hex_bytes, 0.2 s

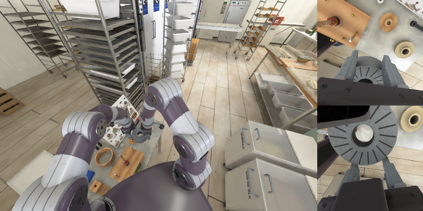R -69 679 359, -3 100 0, 5 1 100, 52. L -194 680 366, 4 100 -1, 8 0 100, 50. Base. Camera 972, 0 73 68, 100 0 0

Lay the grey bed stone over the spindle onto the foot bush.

80080080080080080076E80080080080080080078A800800800
